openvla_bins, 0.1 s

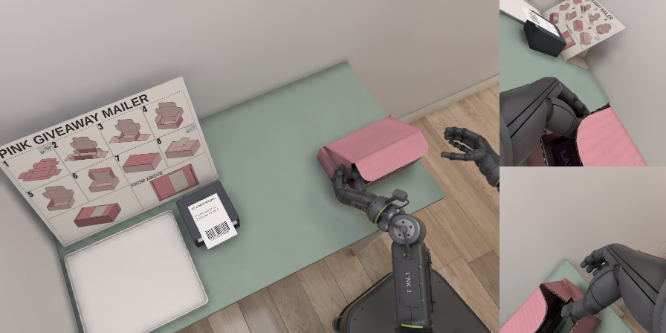R 478 -57 933, -91 -22 36, 39 -75 53, 64, tips 12 1 105, 18 78 106, 3 78 105, -10 78 102, -24 79 90. L 229 5 936, -7 -82 57, 97 -20 -16, 0, tips 9 -33 103, 15 -43 105, 2 -47 107, -11 -48 102, -17 -40 91. Base. Camera 1738, 0 -41 -91

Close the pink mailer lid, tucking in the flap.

129 120 123 133 133 116 203 128 128 128 128 128 128 128 128 128 128 128 128 128 128 128 128 128 128 128 128 128 0 128 128 128 128 128 128 128 128 128 128 128 128 128 128 128 128 128 128
